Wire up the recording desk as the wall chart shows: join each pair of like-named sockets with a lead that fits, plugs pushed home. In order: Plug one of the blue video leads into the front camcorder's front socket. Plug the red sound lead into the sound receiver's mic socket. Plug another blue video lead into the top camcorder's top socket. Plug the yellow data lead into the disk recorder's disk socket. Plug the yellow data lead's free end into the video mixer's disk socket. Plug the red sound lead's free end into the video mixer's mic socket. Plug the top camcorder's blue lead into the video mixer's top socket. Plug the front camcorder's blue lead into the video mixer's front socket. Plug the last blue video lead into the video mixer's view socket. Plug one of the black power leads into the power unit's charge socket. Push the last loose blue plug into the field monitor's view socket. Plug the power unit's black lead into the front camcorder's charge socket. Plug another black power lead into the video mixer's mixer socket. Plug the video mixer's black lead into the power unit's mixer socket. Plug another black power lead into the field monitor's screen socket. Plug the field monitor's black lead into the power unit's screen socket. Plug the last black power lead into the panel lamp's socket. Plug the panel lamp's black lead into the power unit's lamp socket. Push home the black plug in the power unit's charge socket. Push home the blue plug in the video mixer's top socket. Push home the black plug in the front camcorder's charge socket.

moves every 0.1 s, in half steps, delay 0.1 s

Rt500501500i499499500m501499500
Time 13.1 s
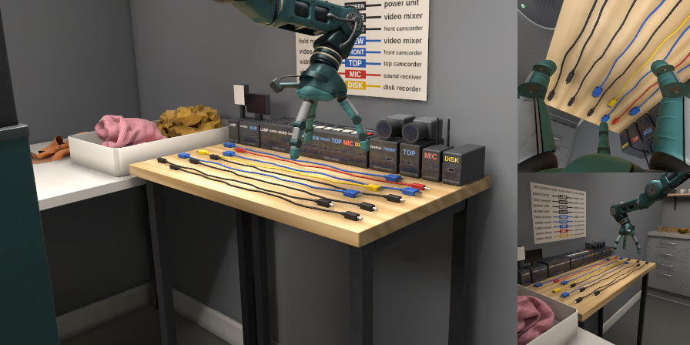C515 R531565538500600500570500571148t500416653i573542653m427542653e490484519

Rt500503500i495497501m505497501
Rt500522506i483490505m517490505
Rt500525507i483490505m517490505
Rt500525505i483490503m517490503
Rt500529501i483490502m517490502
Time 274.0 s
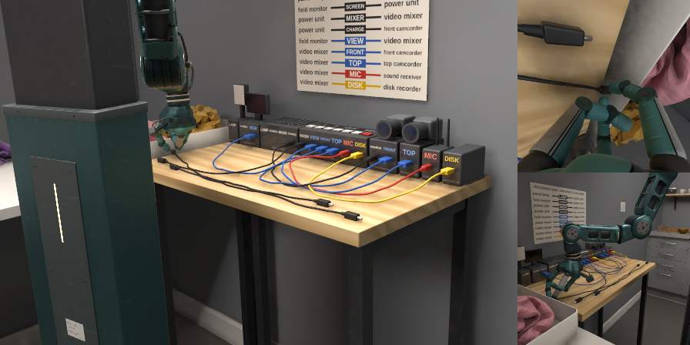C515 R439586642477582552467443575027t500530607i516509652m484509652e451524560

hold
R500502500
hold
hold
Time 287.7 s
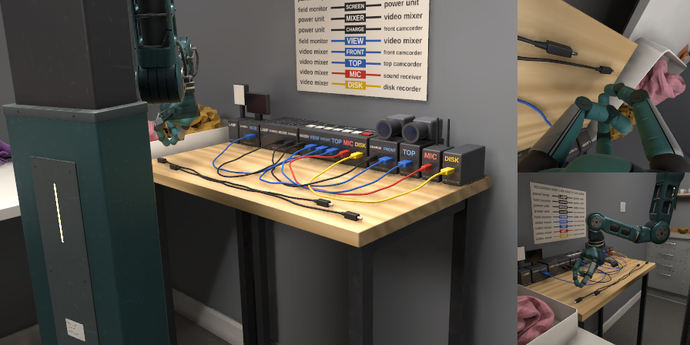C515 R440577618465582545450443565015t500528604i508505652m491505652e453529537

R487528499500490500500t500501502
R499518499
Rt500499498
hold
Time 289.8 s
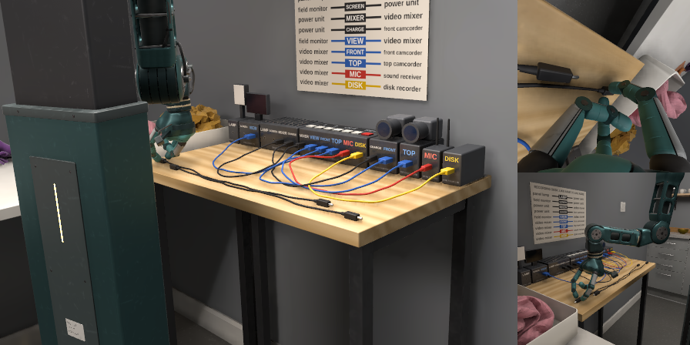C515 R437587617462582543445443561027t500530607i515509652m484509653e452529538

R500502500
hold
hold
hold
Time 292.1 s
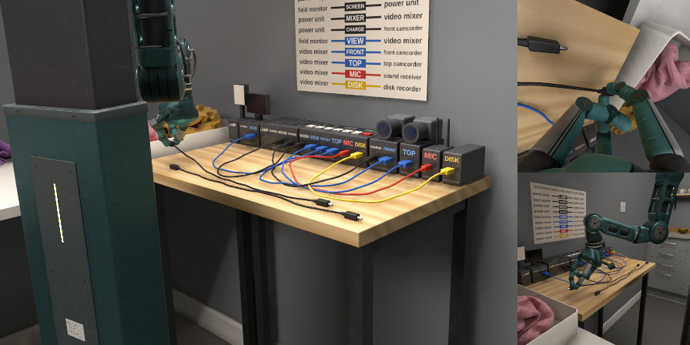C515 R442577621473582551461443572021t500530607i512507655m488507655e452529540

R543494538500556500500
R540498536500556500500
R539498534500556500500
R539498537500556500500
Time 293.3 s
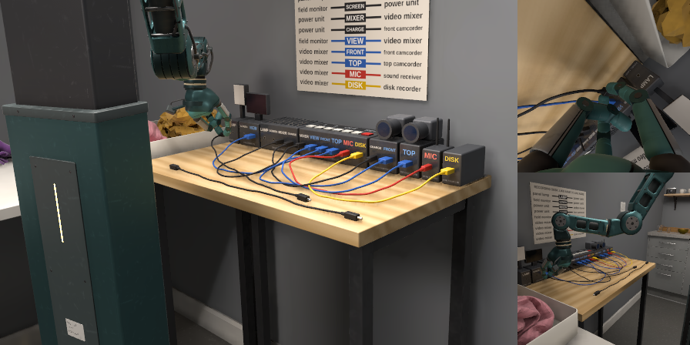C515 R472577647537582543554443562021t500529607i512507655m488507655e455520567

R524514524500514500500
R517506517
R512500511
R506500505
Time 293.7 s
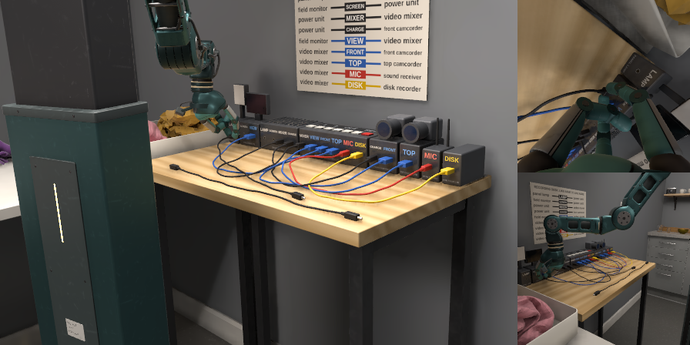C515 R477580652543582537561443555021t500530607i512507655m488507655e457516575

hold
hold
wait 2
R503500503500502503500
R506502505
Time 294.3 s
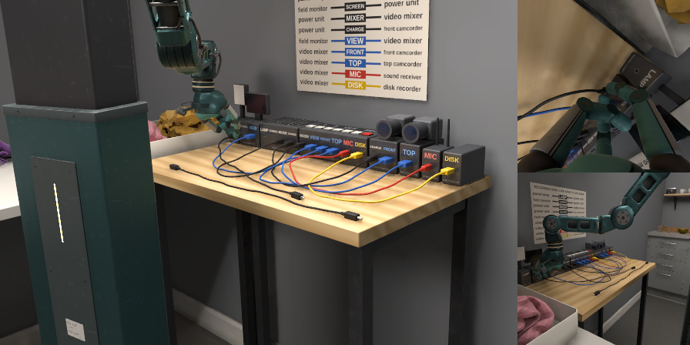C515 R478580653543582538561443555021t500529607i512507655m488507655e457515576

R507502507499502501500
R506502505
hold
R501498501
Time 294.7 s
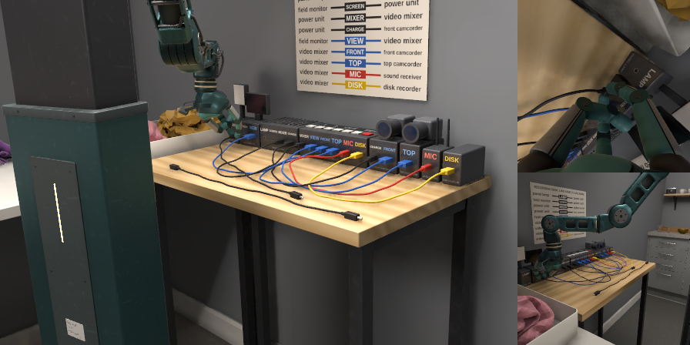C515 R479580654542583537563444554021t500530607i512507655m488507655e458514578

hold
hold
R501500501
R503500503
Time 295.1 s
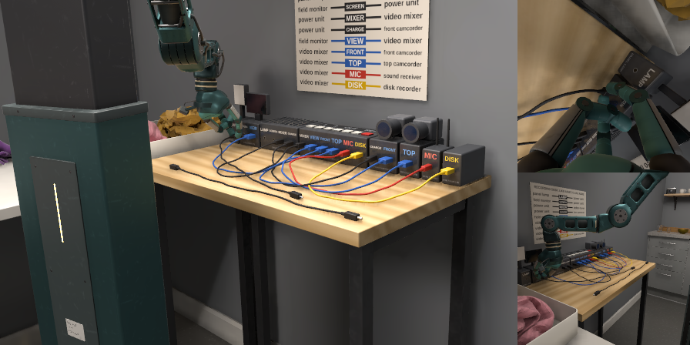C515 R479580654542583537563444554021t500529607i512507655m488507655e458513578

R504500504
R506500505
R505500507
R505500510
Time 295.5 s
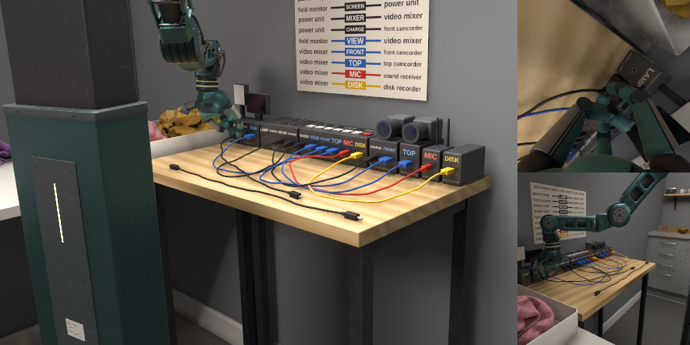C515 R480580655542583537563444554021t500530607i512507655m488507655e459513579

R507502507
R509502502
hold
R506500505
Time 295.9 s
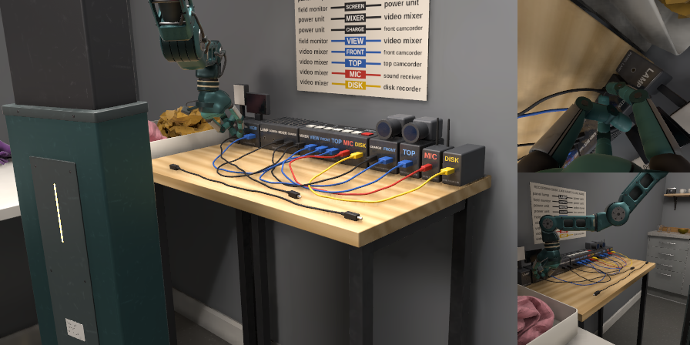C515 R481581656542583537563444555020t500530607i512507655m489507655e459512580

hold
R504498504
hold
R504500504
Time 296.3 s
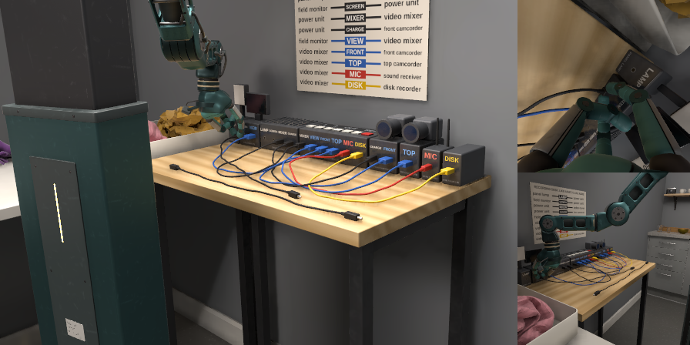C515 R481580656542583537563444555020t500530607i512507655m489507655e459512580

Rt500500499i504503500m496503500
Ri507504500m493504500
Rt500500501i508504500m492504500
Rt500500501i507504501m493504501
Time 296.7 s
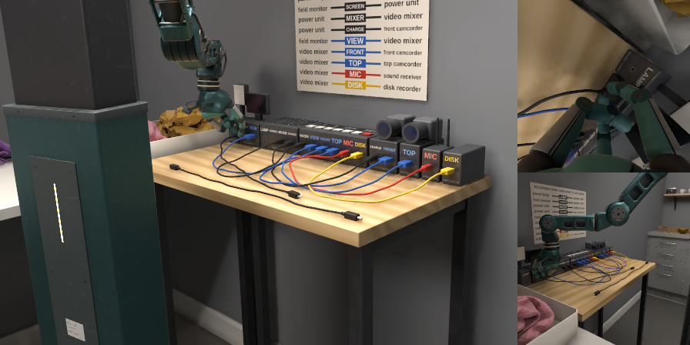C515 R481580656542583537563444554025t500530606i514508655m486508654e460512580

Ri501501499m499501499
Ri498499499m501499499
Ri497499498m502499498
hold
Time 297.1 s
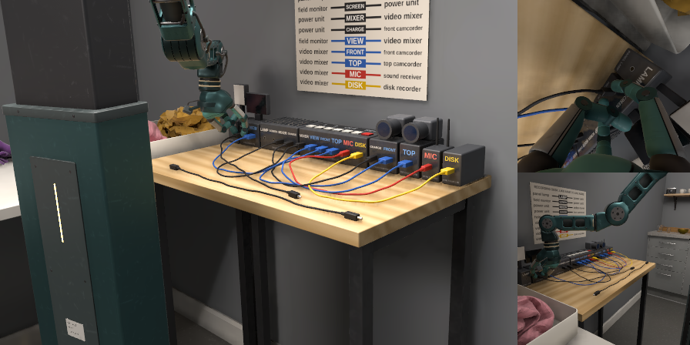C515 R482580656542583537563444554031t500530607i518511654m482511654e460512580

hold
hold
R491502492501500499500
R484504485501498499500
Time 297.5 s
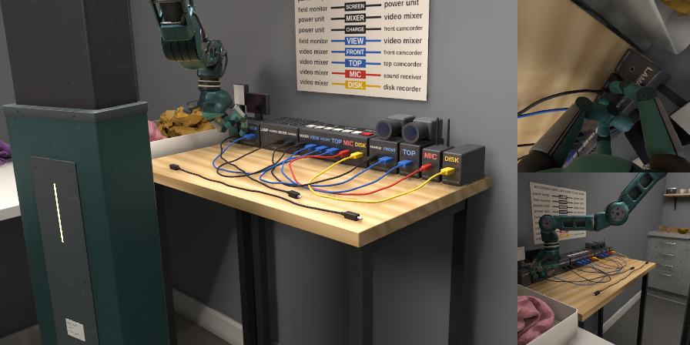C515 R481580656542583537563444554029t500530607i517510653m483510653e460512580

R482508484501498499500
R487508488501498499500
R493506493
hold
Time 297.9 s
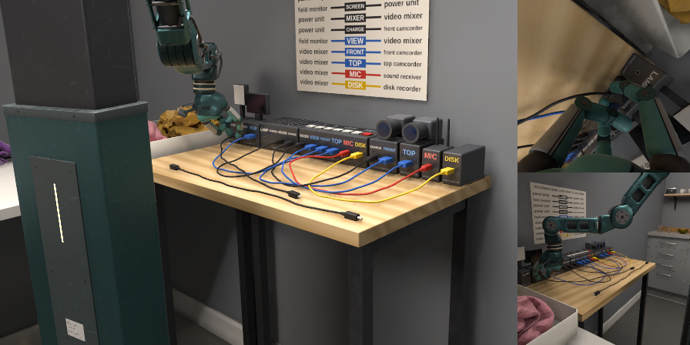C515 R478582654542582538561443554029t500530607i517510653m483510653e458515576

hold
hold
Ri492495500m508496500
hold
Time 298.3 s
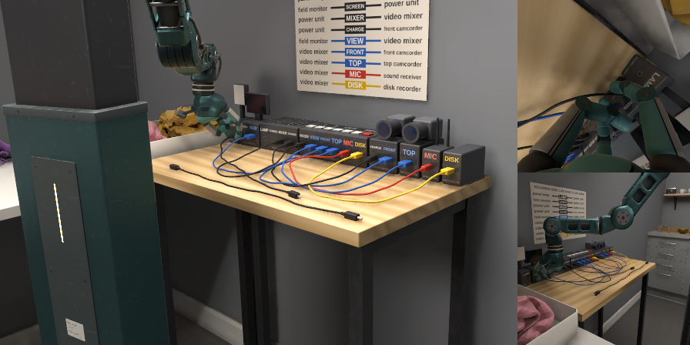C515 R478582653542582538561443555029t500530607i517510653m483510653e457515576

Rm508496500
Ri497498499
hold
Ri498499498m504498498
Ri497498498m505497497
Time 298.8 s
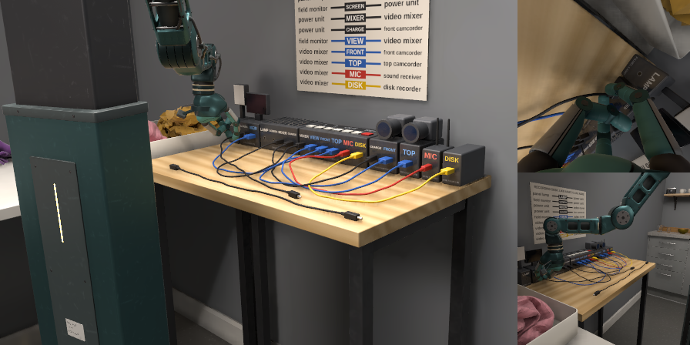C515 R478582653542582538561443555018t500530607i510506653m490506654e457515576

Ri496498498m506497496
Rt500499498i495497498m506497496
Rt500499497i494497497
Rm506496496
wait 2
R503498503
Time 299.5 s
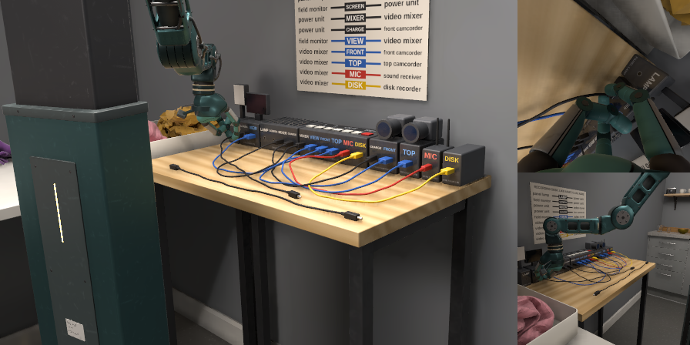C515 R478582653542582538561443555016t500529604i509505652m491505652e458515576

R506498505
R509496508
R513496509t500501502i500500501m500500501
R516494512501500499500m500500502
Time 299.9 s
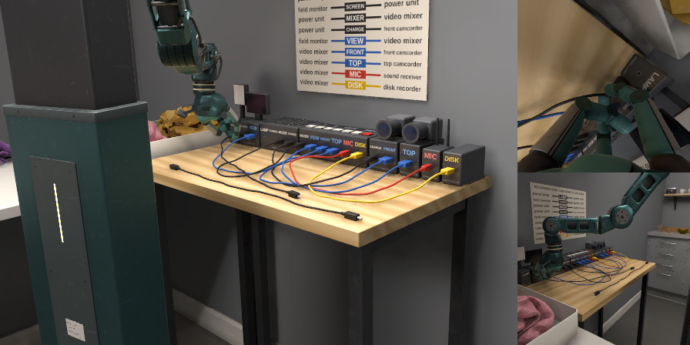C515 R478582654542582538561443555016t500529604i509505652m491505652e458514577

R519494514t500500499
R519494517m500500503
R521494519i498499500m499501502
Ri498499499m499501501
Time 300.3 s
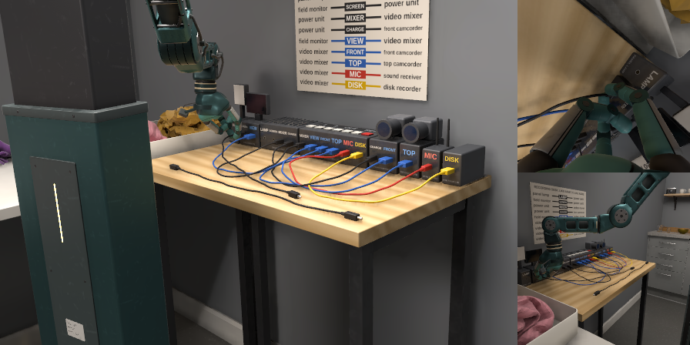C515 R479581654542582538561443556016t500529604i510506653m491505653e458513578

R515496516
hold
hold
R506498508
R497498500
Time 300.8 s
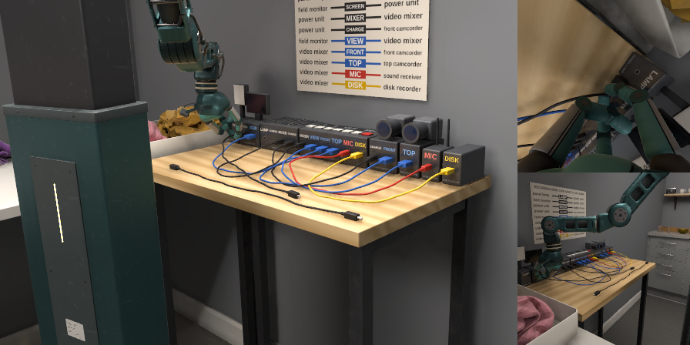C515 R480581654542583538561444556016t500529603i509505653m491505653e459513578

R485488487501502499500
R477474469500506500500m501499497
R486470437500516500500t500500499i498499498m500500497
R503474409501528499500i500500499m501499498
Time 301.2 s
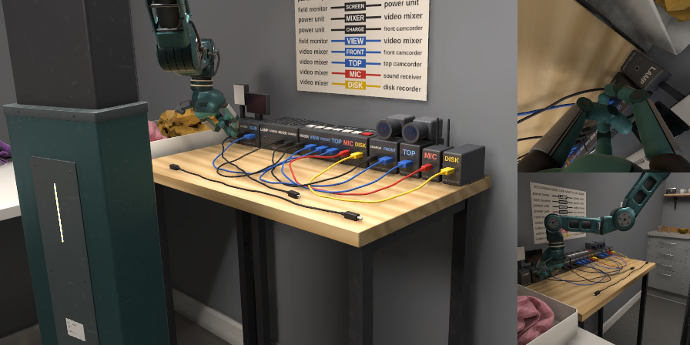C515 R477578650544582537563443553016t500529603i508505652m491505653e457516574

R522484391500538500500t500499500i501500500
R537494383500546500500t500500501m500500501
R541498381499550499500t500500502
R540500383499554499500t500501502
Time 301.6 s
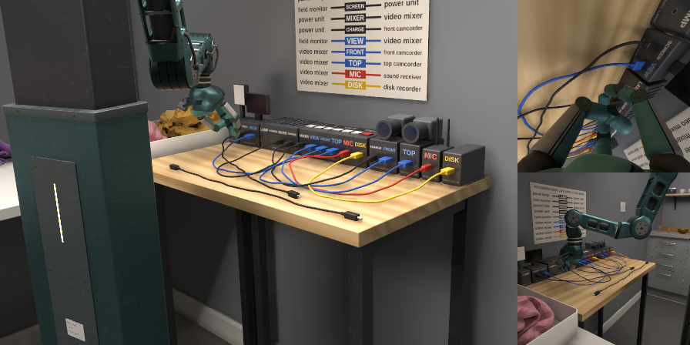C515 R482575627552582523575443533016t500528603i509505652m491505652e456525557

R537500386499556499500t500501502
R537500389500558500500t500501502
R539500393500558500500
R540502394499556499500t500499498
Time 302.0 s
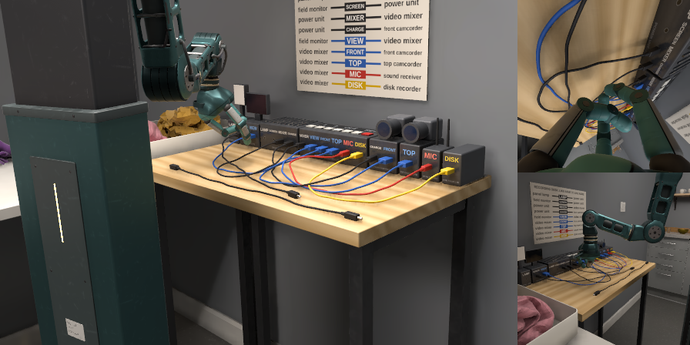C515 R490575602557582501582443500017t500530606i509505652m491505653e456529541

R542500395499554499500
R540498394499556499500
R540498391499556499500
R540498386499554499500
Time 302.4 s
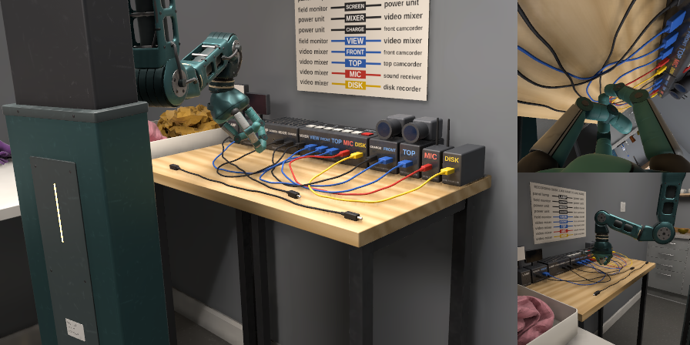C515 R498575579552582477576443467016t500529604i509505652m491505653e453530529

R542500383499554499500t500500501
R545502382499552499500t500501501
R540504388499544499500t500501502
R535506397499538499500t500501502
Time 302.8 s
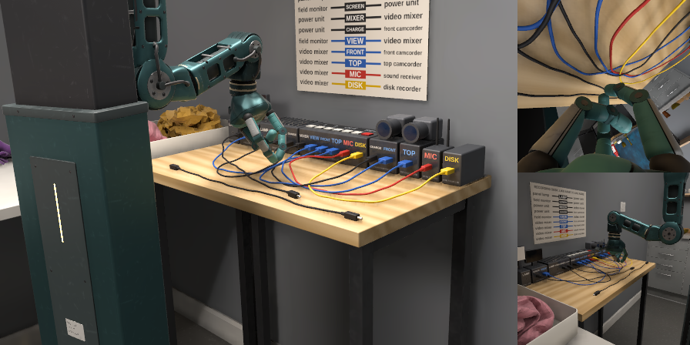C515 R506575556541582461560443444016t500529604i509505652m491505653e447529523

R530514415499530499500t500500501
R524522436499520499500t500499498
R515528465499512499500
R508528488
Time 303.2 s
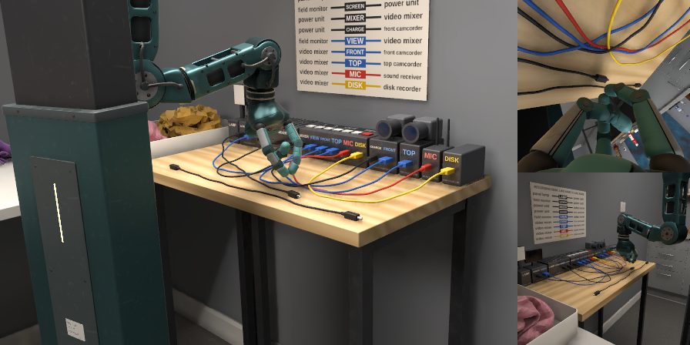C515 R512578537531582452545443431016t500529605i509505652m491505653e444529524

R503518500
R501506501499500499500
hold
Rt500501501
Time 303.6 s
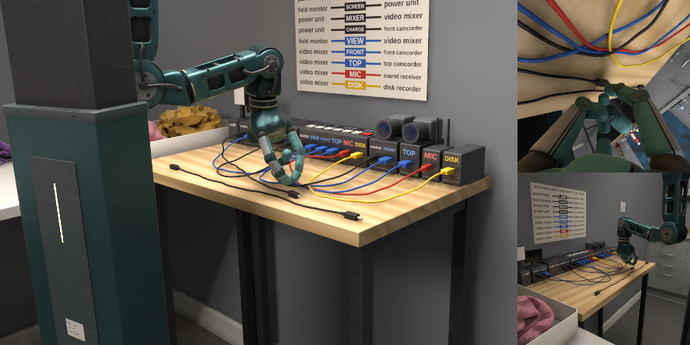C515 R513581536530582451544442431016t500529604i509505652m491505653e443529524

Rt500501502i507504501m494504500
Rt500501502i507504500
hold
Rt500499498
hold
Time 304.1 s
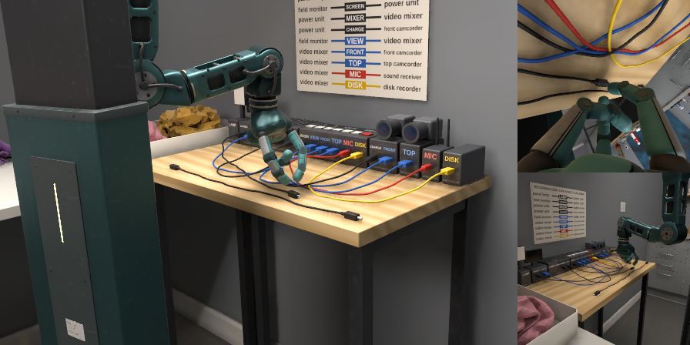C515 R513581536531582451544442431025t500530606i514508652m485508653e443529524

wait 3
Rt500500501
Rt500501501
Rt500501502
Rt500501502
hold
R500502500
R501516501
R504530501
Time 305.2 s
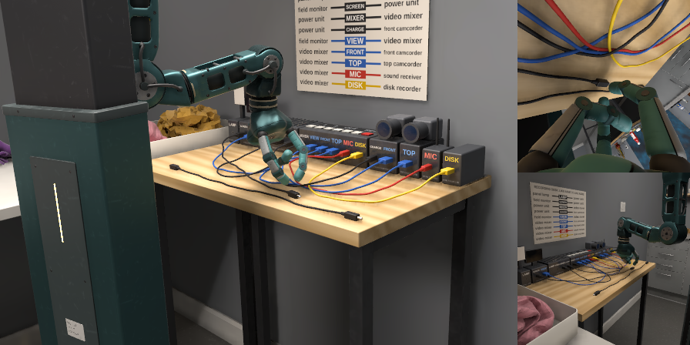C515 R513581536531582451544442431027t500530606i516509652m485509653e443529524

R504530501
R503524500
R500514500
R499508499
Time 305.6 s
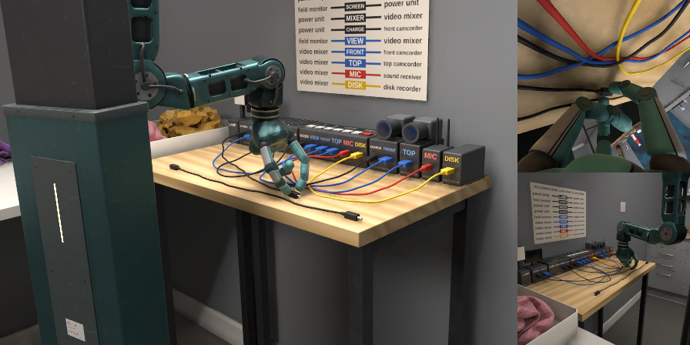C515 R514587536530582451544442431027t500530607i516509652m484509653e444529524

hold
R499500499
hold
hold
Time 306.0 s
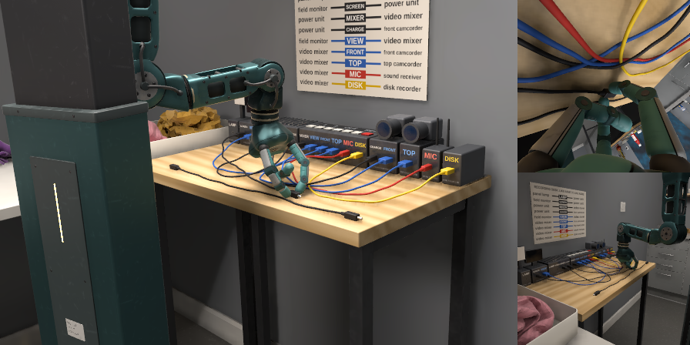C515 R513588536531582451544442431027t500530606i516509652m485509653e444529524

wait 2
Ri493496501m508496500
Ri493496500m507496500
Rm507496500
Ri491495498m508495499
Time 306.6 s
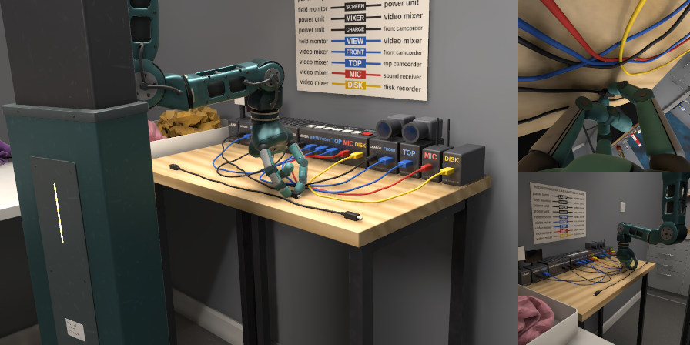C515 R513588536531582451543442431024t500530606i514508653m486508653e444529524

Ri490494497m510494497
Ri489494496m512493496
Ri487492493m515492492
Ri486492492
R500506500503500500500
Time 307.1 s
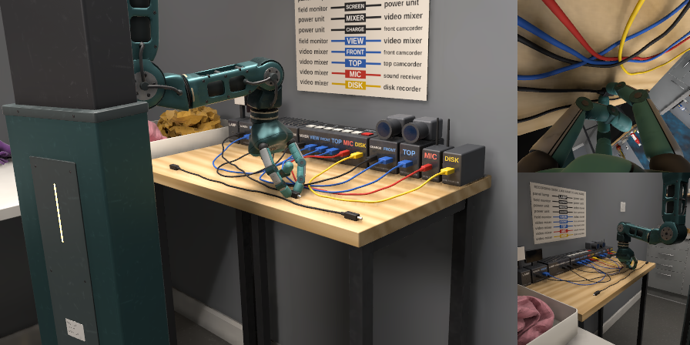C515 R513587536531582451543442431021t500530606i511507655m488507655e444529524

hold
hold
Rt500500499
R500502500m515491492
R499486501i487493492
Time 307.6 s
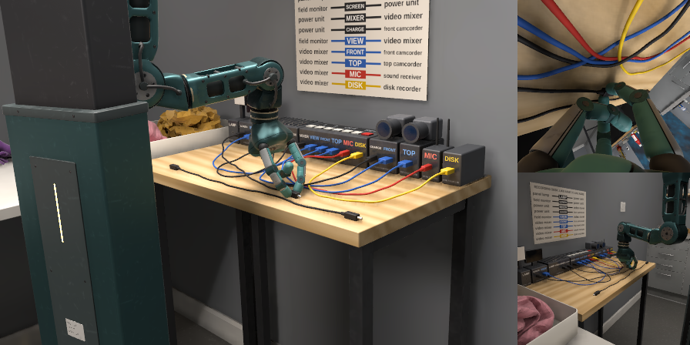C515 R513587536531582451543442431021t500530606i511506654m488507655e443529524

R495464506500496500500
R483450531500484500500
R470448559500472500500
R454462588500460500500
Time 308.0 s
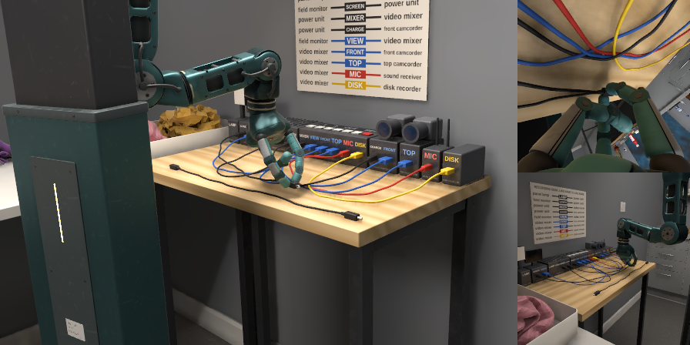C515 R513583537532582452545443432021t500530605i511506654m488507655e443529523

R446480607500450500500
R442492611500444500500
R446498607501442501500
R449502599500442503500
